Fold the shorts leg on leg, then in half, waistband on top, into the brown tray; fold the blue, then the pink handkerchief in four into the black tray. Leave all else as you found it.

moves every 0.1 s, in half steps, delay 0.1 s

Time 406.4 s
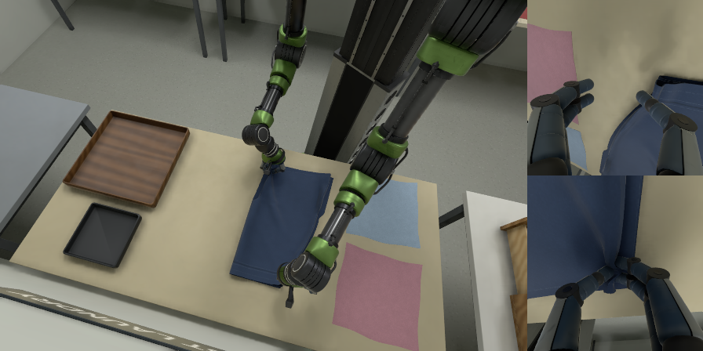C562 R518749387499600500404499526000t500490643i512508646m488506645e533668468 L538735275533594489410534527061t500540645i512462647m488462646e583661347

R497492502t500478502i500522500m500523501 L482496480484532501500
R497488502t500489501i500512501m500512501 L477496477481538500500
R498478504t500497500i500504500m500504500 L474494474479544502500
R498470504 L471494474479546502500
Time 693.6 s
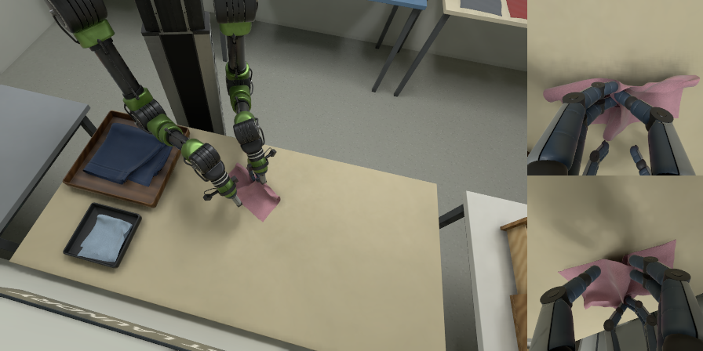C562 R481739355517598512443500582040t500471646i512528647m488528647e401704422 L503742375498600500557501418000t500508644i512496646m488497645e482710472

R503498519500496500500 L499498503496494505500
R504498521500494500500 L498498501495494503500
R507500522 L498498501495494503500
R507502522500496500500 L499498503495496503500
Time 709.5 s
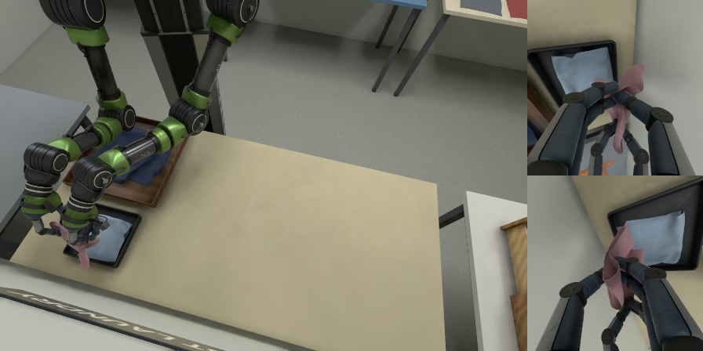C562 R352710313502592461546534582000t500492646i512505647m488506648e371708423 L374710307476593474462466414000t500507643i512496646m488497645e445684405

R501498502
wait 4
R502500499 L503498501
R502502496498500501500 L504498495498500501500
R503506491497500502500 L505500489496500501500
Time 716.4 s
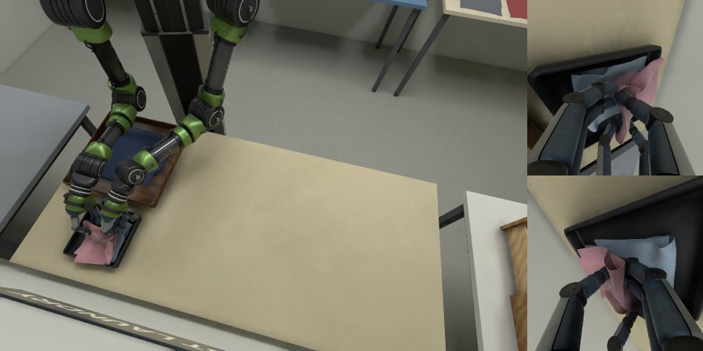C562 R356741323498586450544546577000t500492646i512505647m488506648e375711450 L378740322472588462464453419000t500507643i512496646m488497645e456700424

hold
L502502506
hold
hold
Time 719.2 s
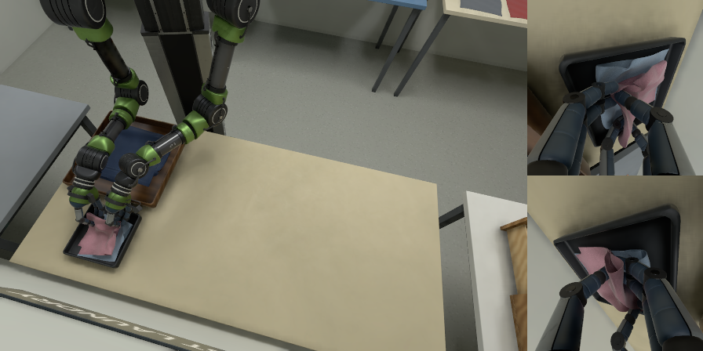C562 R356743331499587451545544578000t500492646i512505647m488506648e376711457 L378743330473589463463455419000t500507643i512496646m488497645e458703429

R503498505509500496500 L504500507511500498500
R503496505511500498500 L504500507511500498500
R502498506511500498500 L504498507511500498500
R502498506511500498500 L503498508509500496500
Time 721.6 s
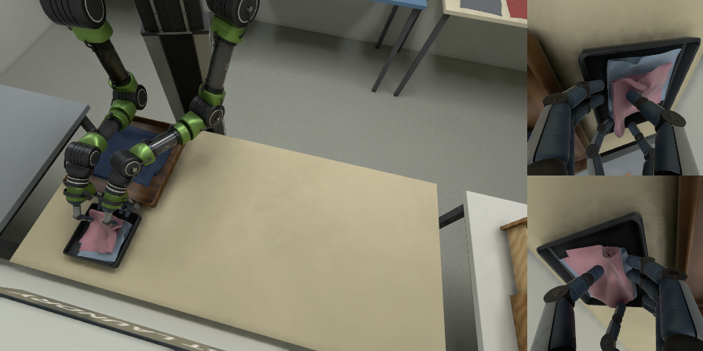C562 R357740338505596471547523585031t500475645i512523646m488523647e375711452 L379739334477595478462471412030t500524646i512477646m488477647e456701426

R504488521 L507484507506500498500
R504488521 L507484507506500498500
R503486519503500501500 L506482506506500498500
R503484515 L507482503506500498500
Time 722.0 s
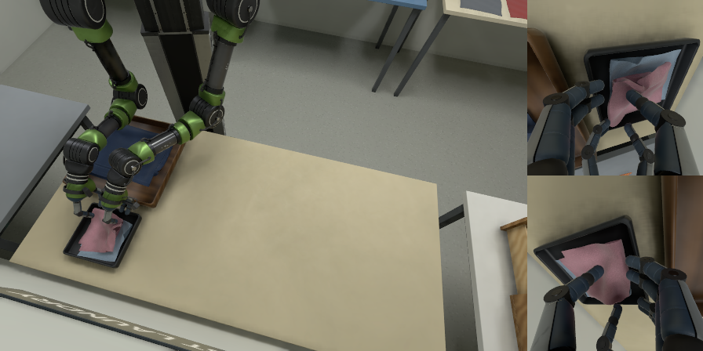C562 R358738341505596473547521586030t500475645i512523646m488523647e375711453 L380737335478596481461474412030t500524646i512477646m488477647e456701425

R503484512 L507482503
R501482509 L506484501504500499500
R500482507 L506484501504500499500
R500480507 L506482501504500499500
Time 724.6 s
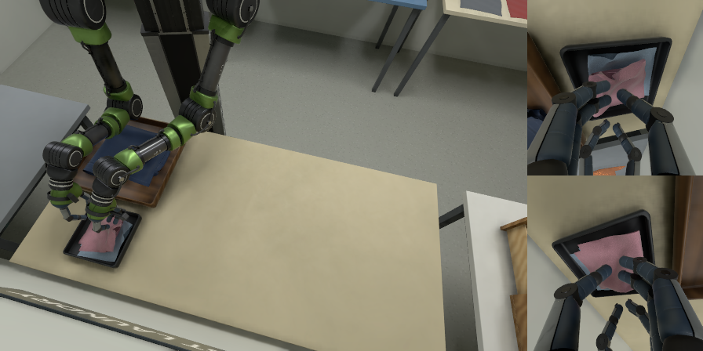C562 R354731332509598480547514587007t500488645i512513646m488510647e373711438 L376729323477597488462480410006t500510646i512486646m488489647e449692413

R492508462505498497500t500505500i500496500m500496500 L482498469i500504500m500506500
R494510468505500497500t500504500i500496500 L483502475i500504501
R495514470505500497500i500496500 L484510479i500505500
R496518472505500497500i500496500 L485516481i500505500
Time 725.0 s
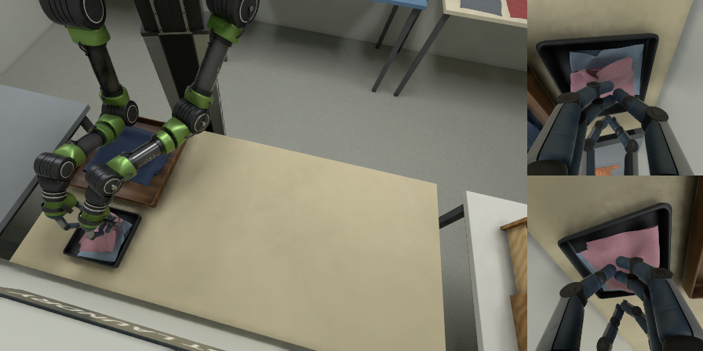C562 R352732326511598483547509588000t500493645i512509646m488505646e371709430 L373729317476596488463479409000t500506646i512490647m488495647e446687408

R496522472504500495500t500503498i500499499m500498499 L486522483498498501500t500497499i500502499m500503499
R495524474t500511494i500493496m500491496 L486524483t500492496i500504498m500506497
R497526478502500496500t500520489i500486493m500484492 L488528486t500489494i500507496m500509495
R498524482503500498500t500521488i500485493m500482491 L490526488t500491495i500506497m500508496
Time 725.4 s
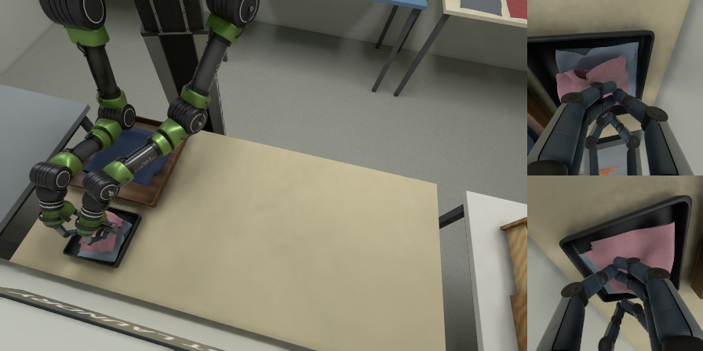C562 R352736321514598486547506588000t500496644i512505645m488504646e369708425 L370733314476596487464479409000t500504645i512494646m488496647e443684405

R498524487t500513493i500490496m500488494 L493528493t500493497i500504498m500506497
R501522490502500499500t500506497i500496498m500494497 L495524496t500499499i500499500m500502499
R501520494t500499500i500501500m500499499 L497524499t500499499
R502518499t500498501i500503501m500500501 L498522501t500499499m500502499
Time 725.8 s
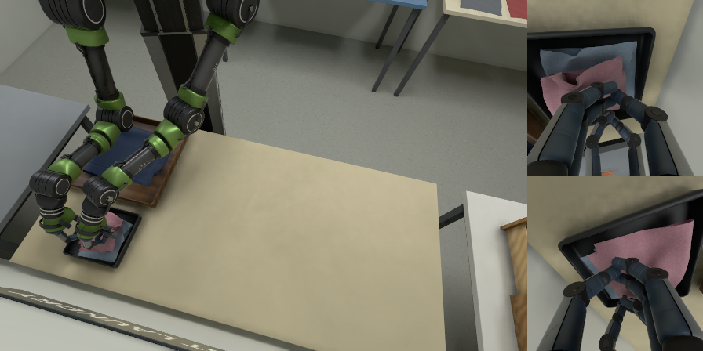C562 R351741318515598488547504588000t500499643i512504645m488503646e369708422 L368737312476596487464479409000t500503644i512495646m488496646e441681403

R503518501m500499500 L501524502i500501500
R503518501m500499500 L501522502
R503516501m500499499 L502522503t500493498i500504499m500506498
R501514502 L501518502t500483491i500512494m500515493
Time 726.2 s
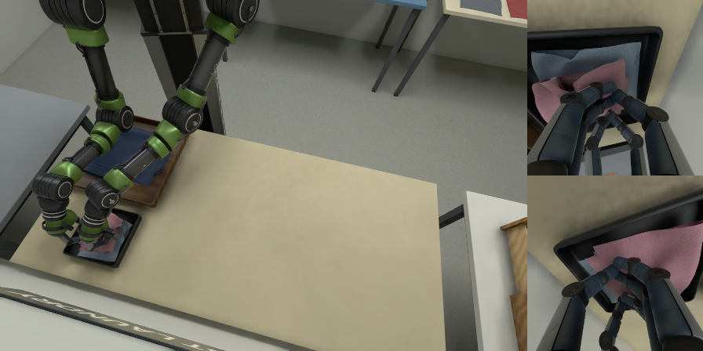C562 R351744317515598488547503588000t500496644i512506646m488504647e369708422 L368742311476596487464479409000t500504644i512494646m488496646e441680402

R501512502i500499500 L501514502t500475484i500519490m500522488
R501508502 L501510502t500476484i500518490
hold
Lt500479486
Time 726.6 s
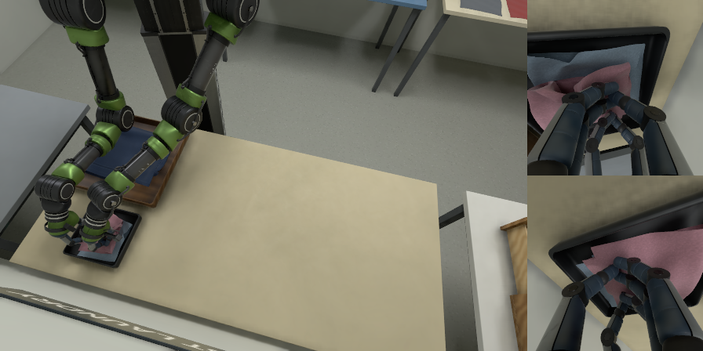C562 R351746317515598488547503588000t500496644i512506646m488504646e369708423 L368744311476596487464479409000t500499642i512497645m488499645e440679402

Rt500509495i500492497m500492496
Rt500519488i500485492m500484491
Rt500523485i500482490m500480489
Rt500521486
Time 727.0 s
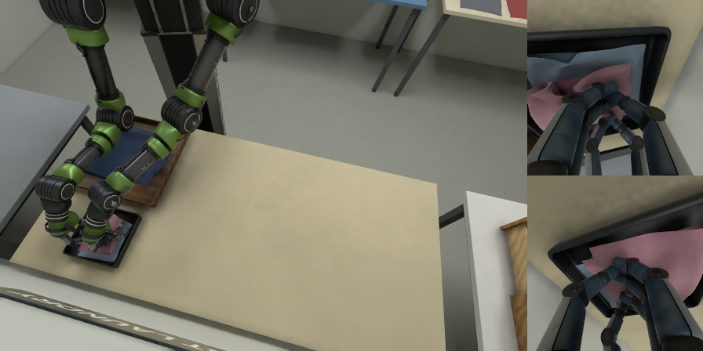C562 R351747317515598488547503588000t500499643i512504645m488503645e369708423 L368745311476596487464479409000t500499642i512497645m488499645e440679402

hold
L502498503
Rt500518488
Rt500513492i500489495m500488494
Rt500507496i500494497m500493497
Rt500501499i500499499m500498499
Rt500495502i500504501m500502501
Ri500503501
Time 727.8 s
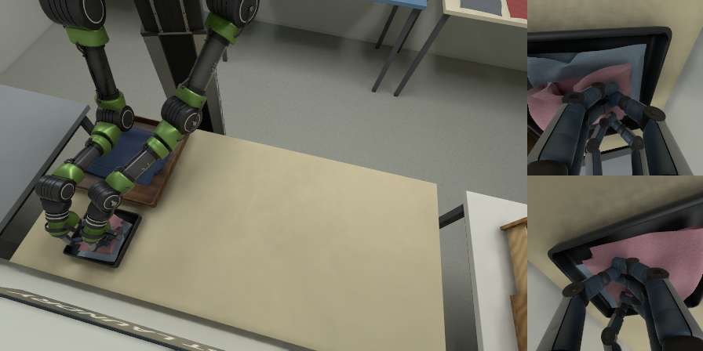C562 R351747317515598488547504588000t500499642i512505645m488503645e369708423 L368745311476596487464479409000t500499642i512497645m488499645e440679402

Rt500507497i500495498m500493497
Rt500517490i500486493m500485492
Rt500521486i500482490m500481489
Ri500483491
Rt500518488
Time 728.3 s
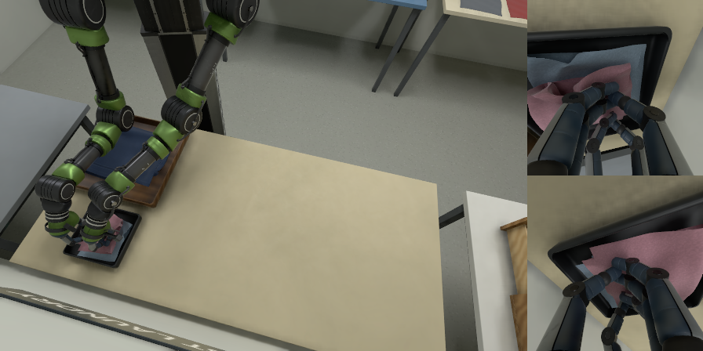C562 R351747317515598488547504588000t500501641i512503644m488501645e369708423 L368745311476596487464479409000t500498642i512497645m488499645e440679402

Rt500518489
Rt500517489i500486492m500484491
Rt500512493i500490495m500489494
Rt500506497i500495498m500494497
Rt500500499i500500501m500499500
Rt500495502i500504502m500503501
Rt500497502i500502501m500501501
Rt500508496i500493496m500492496
Rt500518489i500485492m500484491
Rt500520486i500483490m500481489
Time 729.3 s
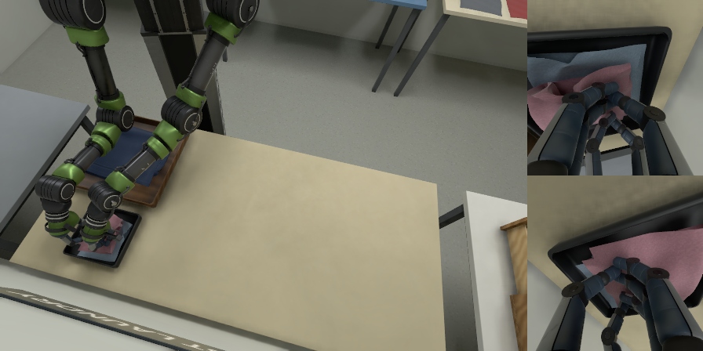C562 R351747317515598488547504588000t500499642i512505645m488503646e369708423 L368745311476596487464479409000t500498642i512497645m488499645e440679402

Rt500518488i500484491
hold
Rt500518489i500485492
Rt500514492i500488494m500486493
Rt500508496i500493497m500491496
Rt500502498i500498499m500496498
Rt500497501i500502501m500501500
Rt500495502i500504501m500503501
Ri500503501m500501501
Rt500506497i500494497m500493497
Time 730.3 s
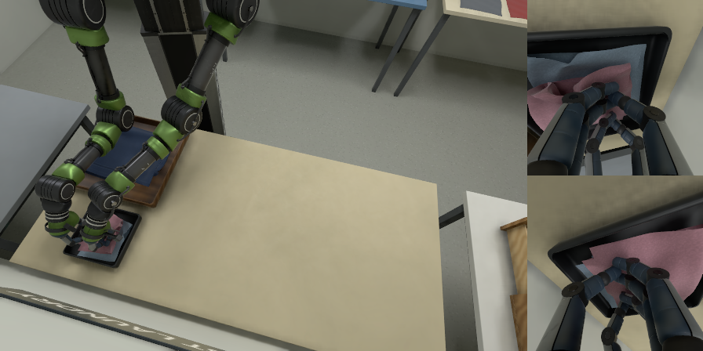C562 R351747317515598488547504588000t500499642i512506645m488503646e369708423 L368745311476596487464479409000t500498642i512497645m488499645e440679402

Rt500516491i500486493m500485492
Rt500519487i500483490m500482489
Rt500518488i500484491
Rt500517489
Rt500517490i500485492m500483491
Rt500513492i500488494m500486493
Rt500507496i500493497m500491496
Rt500502499i500497499m500496498
Rt500496502i500502502m500501501
Rt500494503i500504502m500503502
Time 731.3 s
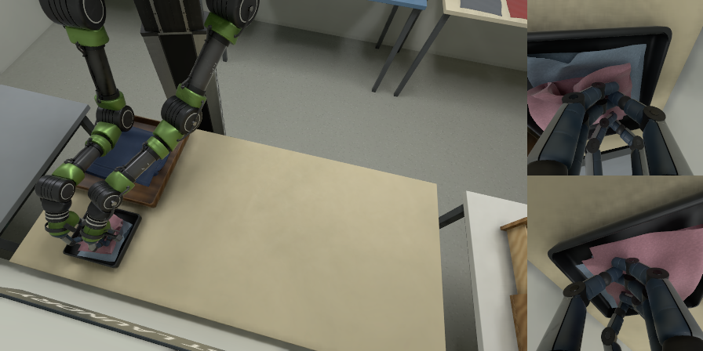C562 R351747317515598488547504588000t500501641i512505645m488502645e369708423 L368745311476596487464479409000t500498642i512497645m488499645e440679402

Rt500496502i500502501m500501501
Rt500507496i500493496m500492495
Rt500516490i500485492m500484491
Rt500519487i500483490m500482489
Rt500517489i500484491
hold
Rt500517490i500485492m500483491
Rt500513492i500488494m500487493
Rt500507496i500493497m500491496
Rt500501499i500498499m500496498
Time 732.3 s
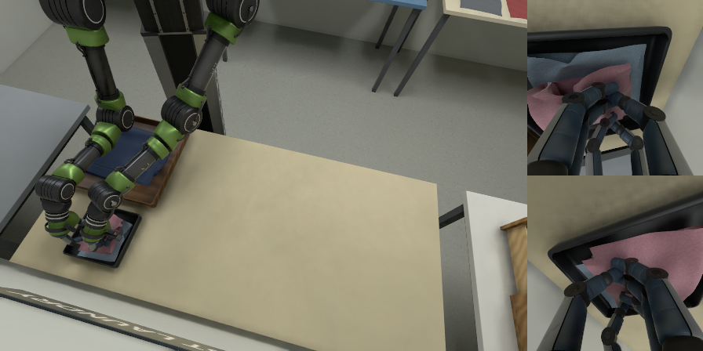C562 R351747317515598488547504588000t500502641i512503645m488501645e369708423 L368745311476596487464479409000t500498642i512497645m488499645e440679402

Rt500496502i500503501m500501501
Rt500494503i500504502m500503502
Rt500496502i500502501m500501500
Rt500506497i500493497m500492496
Rt500516490i500485492m500484491
Rt500518488i500483490m500482489
Ri500484491
hold
R501500502t500516490i500485492m500483491
Rt500514491i500487493m500486492 L501500502
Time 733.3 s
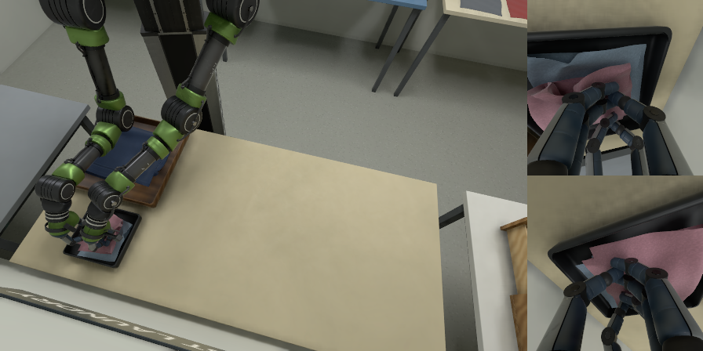C562 R351747317515598488547504588000t500503640i512502644m488500644e369708423 L368745311476596487464479409000t500498642i512497645m488499645e440679402

Rt500508495i500492496m500491495
R503498501t500502499i500497499m500496498 L503498501
R502498499t500496502i500502501m500500501 L502498499498498501500
R502498496t500498501m500499500 L502498496
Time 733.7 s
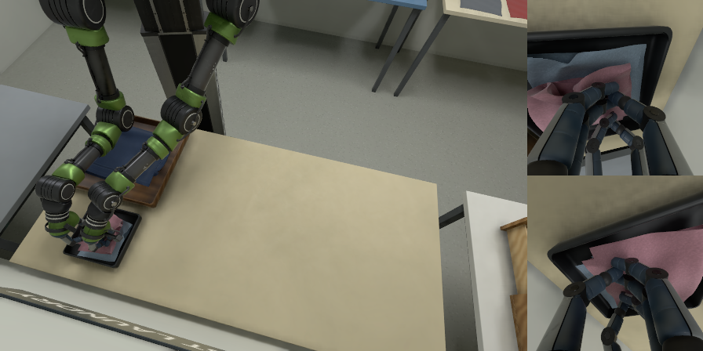C562 R351747317515598488547503588000t500502640i512503645m488501645e369708423 L368745311476596487464479409000t500498642i512497645m488499645e440679402

R502498496t500508495i500492496m500491495 L501498494496500501500
R502498496t500517489i500484491m500483490 L500496493496500501500
R502498496498500501500t500517489i500484491m500483490 L500496493496500501500
R502498496 L501498494497500502500
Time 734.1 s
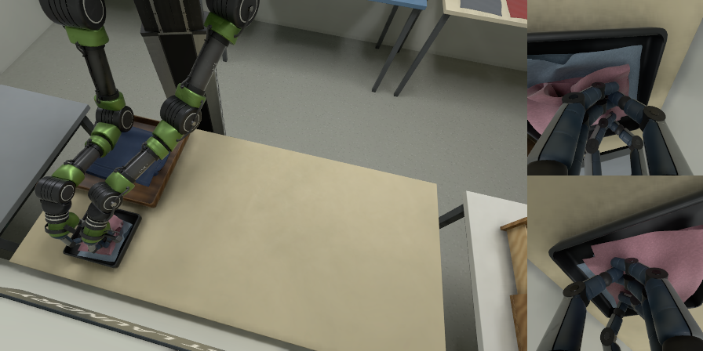C562 R351747316515598488547504588000t500503640i512502644m488500644e369707422 L368745310476596485464477409000t500498642i512497645m488499645e440678401

R502498496t500516491i500485492m500483491 L501498494497500502500
R502498496 L501498494495500503500
R502498496t500516490 L500496493494500502500
R504500495497500499500 L500496493
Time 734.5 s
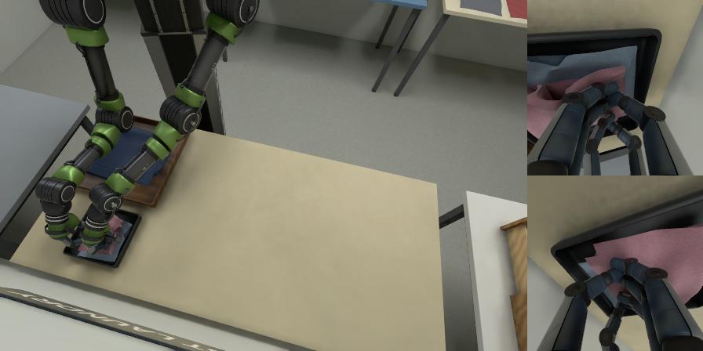C562 R351747315515598487547504588000t500504640i512502644m488500645e369707421 L367745309475595483465475410000t500498642i512497645m488499645e440678401

R504500495m500483490 L500496493496500501500
R502498496 L501498494496500501500
R502498496 L501498494
L501498497497500502500
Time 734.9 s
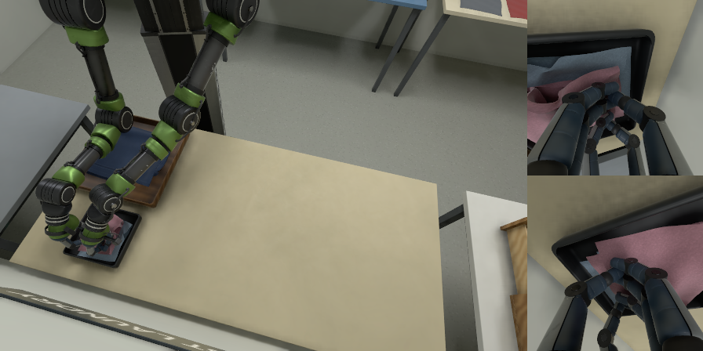C562 R352747314515598486547505588000t500504640i512502644m488500645e369707421 L367745307475595481465472411000t500498642i512497645m488499645e439677400

R502498499 L501496497497500502500
R502498499 L502498499
hold
hold
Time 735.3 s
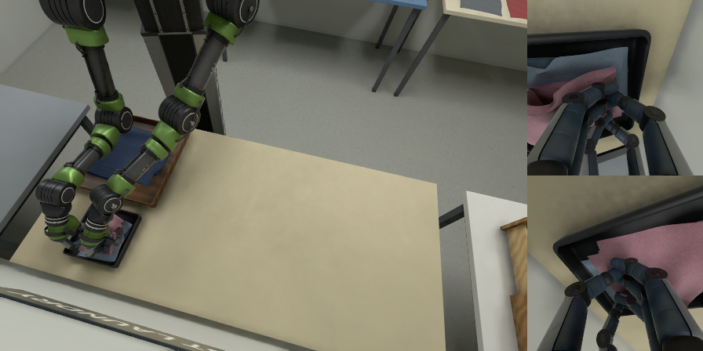C562 R352747313515598486547505588000t500504640i512502644m488500645e369707420 L367745306474594479465471411000t500498642i512497645m488499645e439676400

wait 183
R501494502t500515490i500486492m500484491 L503492505t500480487m500518490
R502492503499500503500t500507496i500493496m500492495 L503488505t500490493i500509495m500510494
R501488504t500491502i500505500m500506499 L503484508502500499500t500506500i500497500m500495499
R502488506499502503500t500481505i500512503m500514502 L504484509504500499500t500516503i500489502m500487501
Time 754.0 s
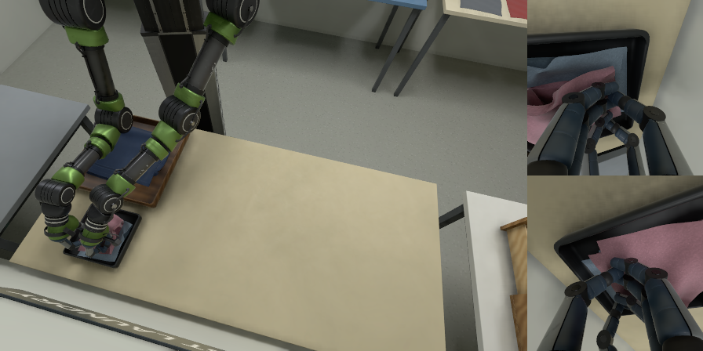C562 R352747313515598486547505588000t500503640i512502644m488500645e369707420 L367744306474594479465471411000t500499642i512497645m488499645e440677400

R500490507497502502500i500511502m500513502 L503486512t500515503i500489502m500487501
R499492510 L504490517504500499500t500512503
R496494512497500502500m500505501 L503492519504500499500m500495501
R494496513497500502500 L503494522506500498500
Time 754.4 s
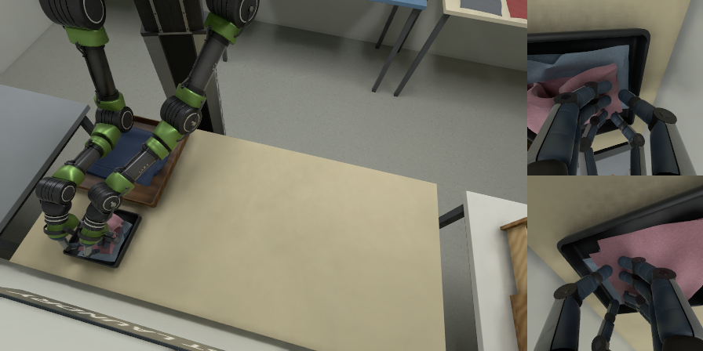C562 R351745314514598485548507588010t500486645i512513646m488513646e369707421 L367743307474595481465473410010t500514645i512486646m488487646e440678401

R495496511t500499500 L503496522
R497498509 L502498518503500498500
R499500506498500501500 L503500512503500498500
R501502504 L503504508
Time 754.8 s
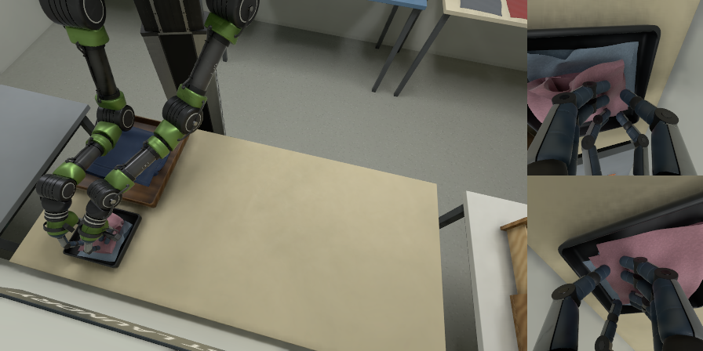C562 R350745316513598484548508588013t500484645i512515646m488514647e369708423 L367742311475595484465475410013t500516645i512485647m488485647e441680403

R501504504 L502508506
R502506503 L503510505
R502506503 L503510505
R502504503 L503508505
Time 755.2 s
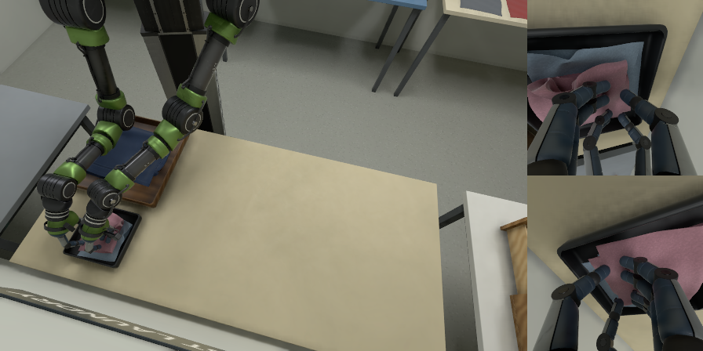C562 R350746316512598483548509588013t500484645i512515646m488514647e369708424 L367744312476596485464477409013t500516645i512485647m488485647e441680403

L502506503
R501500502
hold
hold
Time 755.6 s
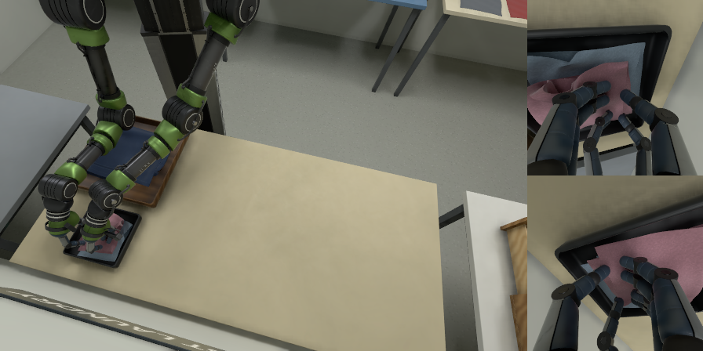C562 R350747316512598483548509588013t500484645i512515646m488514647e369708424 L368745312476596485464477409013t500516645i512486646m488485647e441680403

hold
hold
Li500498501
R501500502
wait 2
L501500502
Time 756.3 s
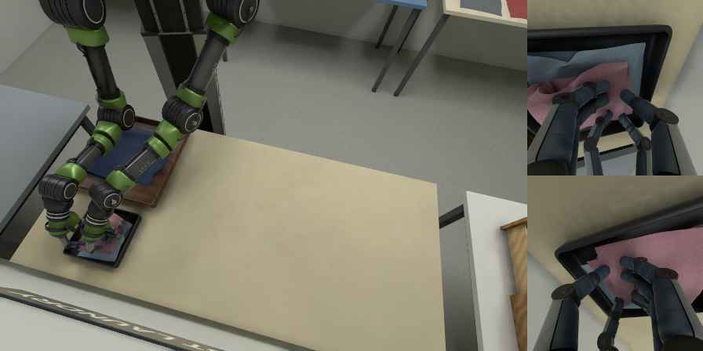C562 R350747316512598483548509588013t500484645i512515646m488514647e369708424 L368745312476596485464477409013t500516645i512485647m488485647e441680403

hold
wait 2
R503498501i500501501 L502496499
R502498499 L501498497498500501500
R502500496 L501498494
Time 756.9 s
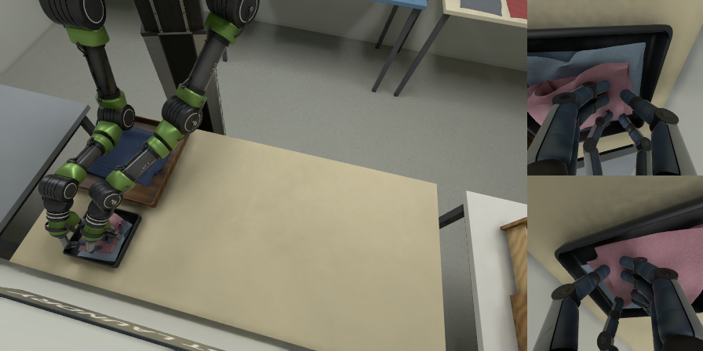C562 R350747316512598483548509587013t500484645i512515646m488514647e369708424 L367745312476596485464477409013t500516645i512485647m488485647e440680403

R502500496 L501498494497500502500
R502498496 L500498493496500501500
R502498496498500501500 L500498493496500501500
L500498493496500501500
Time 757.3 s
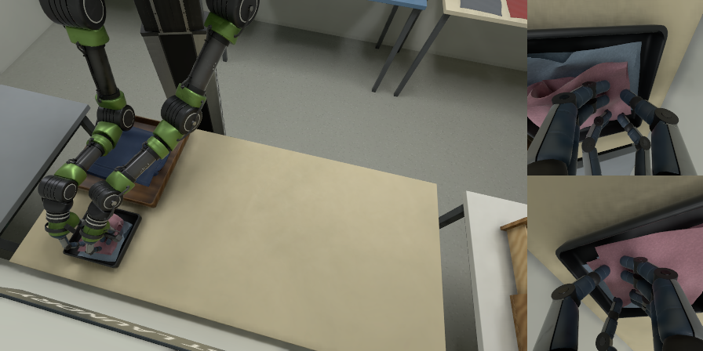C562 R350747315512598483548509588014t500484645i512515647m488514647e369708424 L367745310475595484465475410014t500516645i512484647m488485647e440679402

R502498496 L501498494
R502498496 L501498494497500502500
R502500496 L500498493497500502500
R502500496i500500499 L500496493496500501500
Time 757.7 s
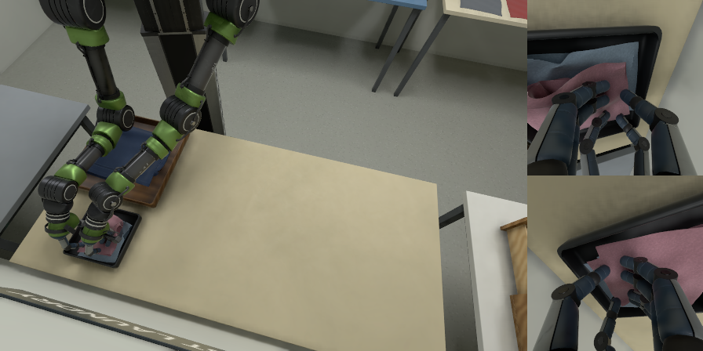C562 R350747314512598483548510587014t500484645i512515647m488514647e369708423 L367745309475595482465474410014t500516645i512484647m488485647e440678401

R502498496497500499500 L500496493496500501500i500501500
R502498496 L501498494496500501500
R502498496 L501498494497500502500i500501499
R501498497i500501501 L501496494497500502500
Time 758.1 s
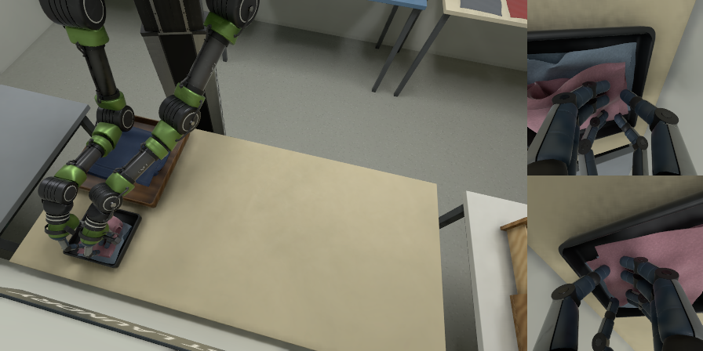C562 R351747313512598482548510587014t500484645i512515646m488514647e369708423 L367745307475595480465472411014t500516645i512485647m488485647e439677401

R501498497 L501496494497500502500
R502498499
R502498499 L501498497
hold
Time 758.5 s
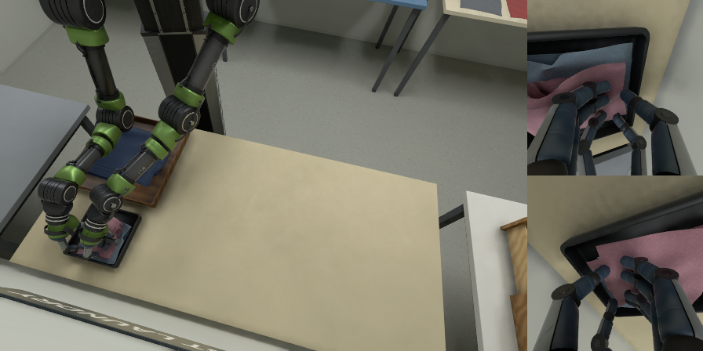C562 R350747313512598482548510587014t500484645i512516647m488514647e369708422 L366745306474594478465470411013t500516645i512486646m488485647e439676400

hold
hold
Ri500499500 L502498503
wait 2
Li500499501
L502496503
L504492502
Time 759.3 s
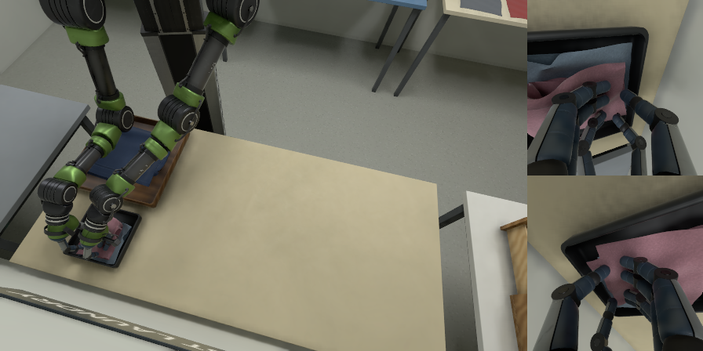C562 R351747312512598482548510587014t500484645i512515647m488514647e369707422 L366745306474594478465469411013t500516645i512485646m488485647e439676400

L505486504498500501500
L505478504
L506474506
L506470506
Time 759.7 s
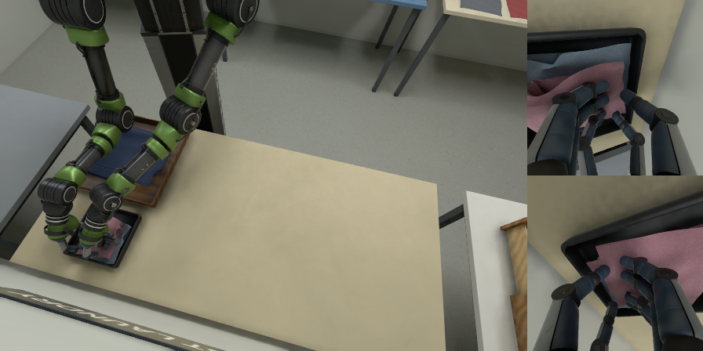C562 R351747312512598482548510587014t500484645i512515647m488514647e369707422 L367743306473594478465469412014t500516645i512485647m488485647e440678401

L506472508
L506474513501500502500
L507474517503500501500
L508476523506500501500
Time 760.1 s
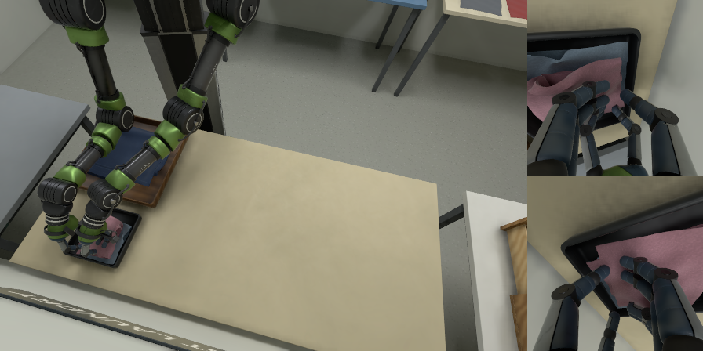C562 R351747312512598482548510587013t500484645i512515647m488514647e369707422 L367739307473594478465469412014t500516645i512485647m488485647e441680403

L510478529507500500500
L510478534509500499500
L510482534511500498500
L512486533511500498500
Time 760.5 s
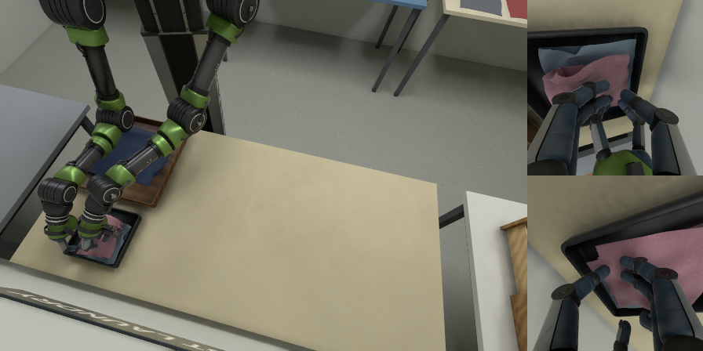C562 R351747312512598482548510587013t500484645i512515647m488514647e369707422 L369735311473594481465472410014t500516645i512484647m488485647e443684405

L510490529509500496500
Ri500501500 L506494527509500496500
L502496525511500495500
L501496523512500497500
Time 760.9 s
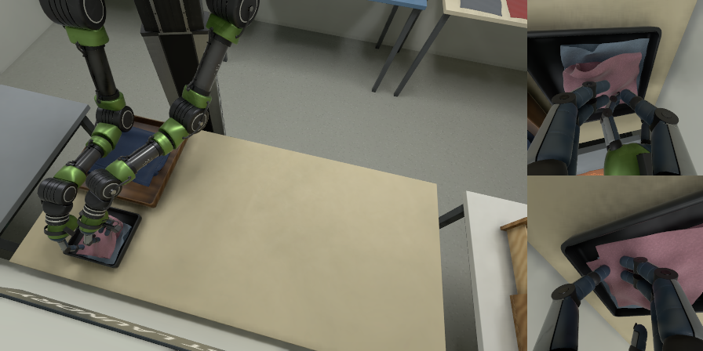C562 R351747312512598482548510587014t500484645i512515646m488514647e369707422 L370734316475596487465478409014t500516645i512484647m488485647e444686407

L500496522511500495500
Ri500500501 L499498517509500496500
L499498513
hold
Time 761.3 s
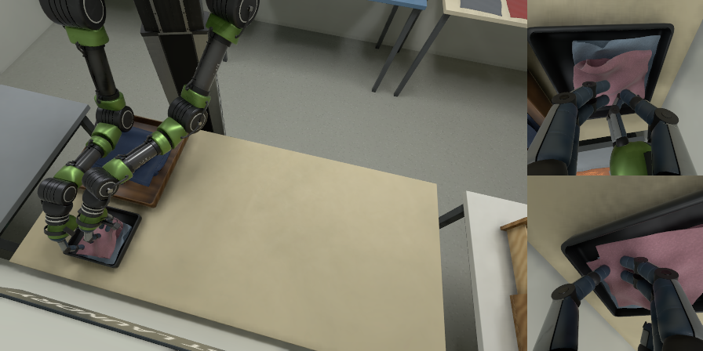C562 R351747312512598482548510587014t500484645i512515647m488514647e369707422 L369734319477597492465484408014t500516645i512484647m488485647e443685407

hold
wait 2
L502498503t500509500i500492500m500492500
Ri500501500 L504498507t500513500i500488500m500487500
L507498510
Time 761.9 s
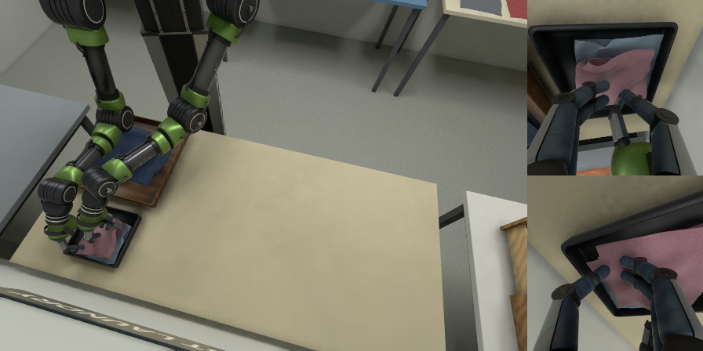C562 R351747313512598482548510587014t500484645i512515647m488514647e369707422 L369734320477597493465485408017t500518646i512483647m488484647e443685407

L510500515497502499500
L511500517
L512500518496500501500t500501500
L512500518496500501500
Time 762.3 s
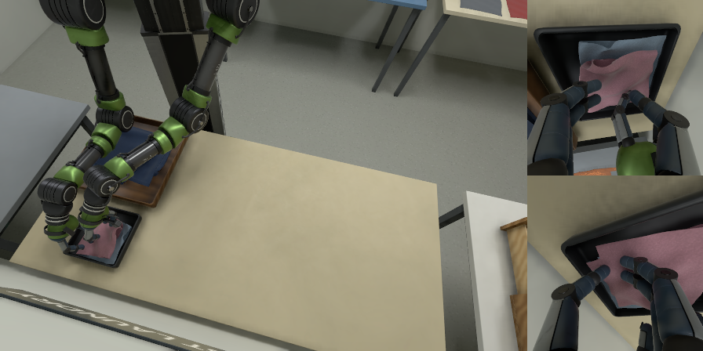C562 R351747312512598482548510587014t500484645i512515647m488514647e369707422 L370734321477597492464485408039t500528645i512473647m488473647e444687409

L511500517496500501500
Ri500500499 L509500513496500501500
L508502512
L504504507497500502500
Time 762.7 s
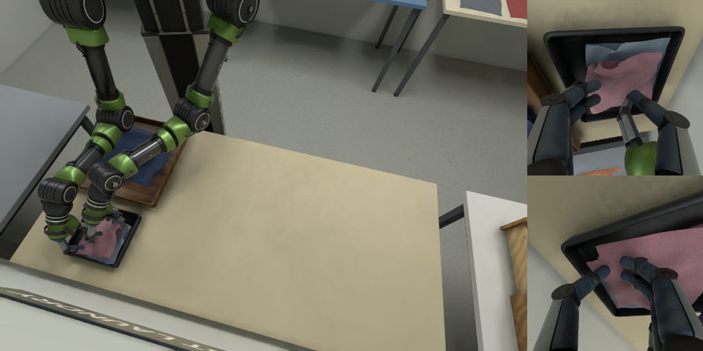C562 R351747313512598482548510587014t500484645i512515647m488514647e369707422 L372734324477597490464482408039t500529645i512473647m488472647e446690412

L502508503
Ri500501501 L502514499
L501518497497500499500
Ri500500501 L499522496
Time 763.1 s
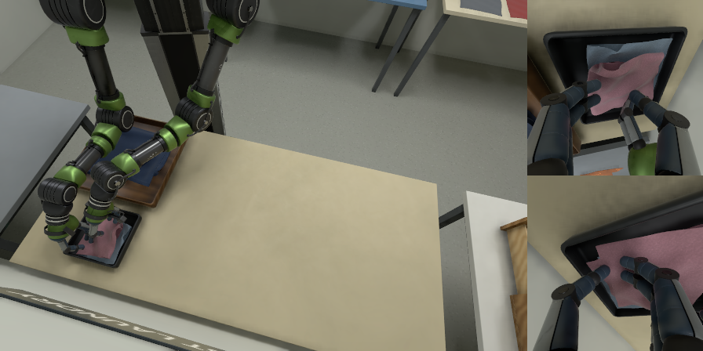C562 R351747312512598482548510587014t500484645i512515646m488514647e369707422 L372736324477597489464481409039t500529645i512473647m488472647e447691413

L499522496
L499520496498500501500
L501518494
L499516496
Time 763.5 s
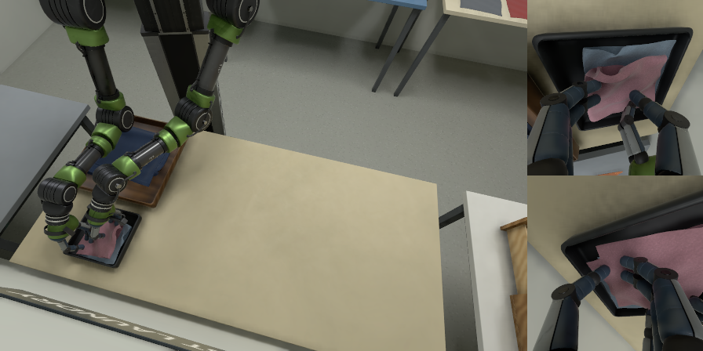C562 R351747312512598482548510587014t500484645i512515647m488514647e369707422 L372740323477597488464480409039t500529645i512473647m488472647e447691413

L499516496
L499514496
L499514496
hold
